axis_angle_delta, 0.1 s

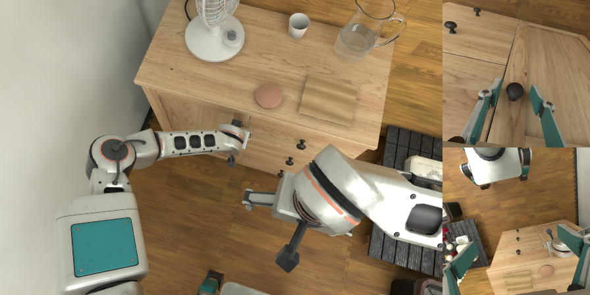R 412 75 653, 0 0 -100, 0 100 0, 144. L 736 250 189, 48 0 -88, -1 100 0, 56. Camera 307 174 1264, 31 10 -95, 30 -96 -1

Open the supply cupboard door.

right position: 0.0 0.0 0.0
left position: 0.1 -0.1 -0.2; rotation: 0.02 -0.99 -0.14 0.1
